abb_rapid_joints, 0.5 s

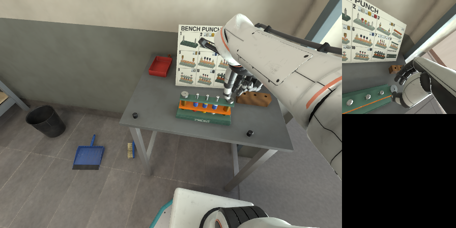R joints -15 -14 118 -54 71 49, 515 19 159, -2 0 -100, 75 -66 -2, 33, tips 21 39 176, 34 94 178, 9 94 178, -14 58 93, -30 56 84. Torso joints 376. Base. Camera 15 171 597, 62 12 -78, 19 -98 0
MoveAbsJ [-14.6,-14.5,117.8,-54.3,70.6,49.3], vmax, fine, tool0;
g_MoveTo 33.0;
Set_thumb [21.0,39.2,176.3];
Set_index [34.0,93.6,178.1];
Set_middle [8.6,93.5,178.2];
Set_ring [-14.1,57.5,93.4];
Set_little [-30.1,56.0,84.2];
Set_torso [376.4];
Set_base [0.0,0.0,0.0];

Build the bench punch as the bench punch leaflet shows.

MoveAbsJ [-1.9,-20.8,123.2,-19.9,48.1,0.3], vmax, fine, tool0;
g_MoveTo 32.9;
Set_thumb [20.8,39.2,176.3];
Set_index [34.0,94.1,178.3];
Set_middle [8.6,92.8,177.8];
Set_little [-29.8,56.0,84.3];
